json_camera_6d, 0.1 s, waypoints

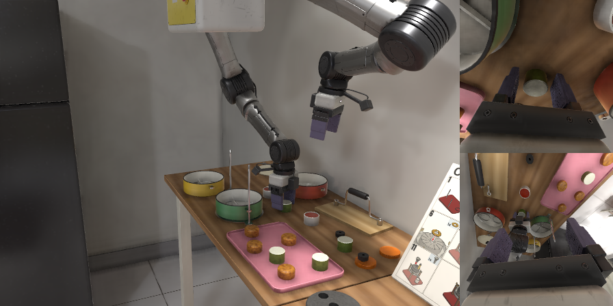R 255 -61 1142, -11 93 34, -52 24 -82, 94. L 174 161 1383, 1 96 27, 67 -21 71, 56. Base. Camera 562, -1 -96 -27
{"right": {"position": [0.255, -0.061, 1.142], "rotation": [0.848, 0.264, -0.459, -0.518, 0.237, -0.822], "gripper": 0.094}, "left": {"position": [0.174, 0.161, 1.383], "rotation": [-0.742, -0.175, 0.647, 0.670, -0.212, 0.712], "gripper": 0.056}, "base": [0.000, 0.000, 0.000]}

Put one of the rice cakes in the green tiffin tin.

{"right": {"position": [0.254, -0.061, 1.142], "rotation": [0.844, 0.268, -0.465, -0.525, 0.237, -0.817], "gripper": 0.094}, "left": {"position": [0.174, 0.161, 1.383], "rotation": [-0.740, -0.177, 0.649, 0.673, -0.208, 0.710], "gripper": 0.036}, "base": [0.001, 0.000, 0.000]}
